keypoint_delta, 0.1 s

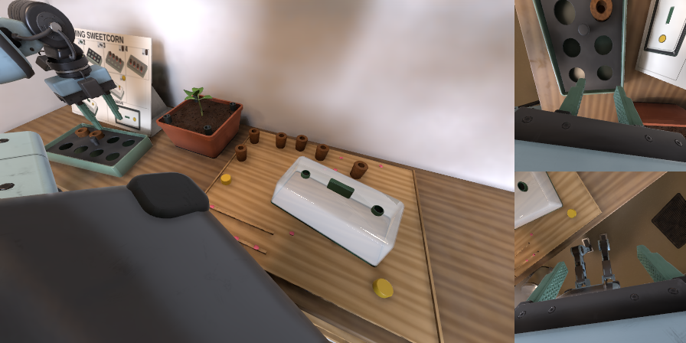R 238 137 -37, 0 100 0, 70 0 -72, 110. L -411 282 450, -1 100 1, 54 0 84, 46. Base. Head 46 48. Camera 408, 0 74 67, 100 0 0

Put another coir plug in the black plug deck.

R500500500 L546496482509500493494500504 B500500500
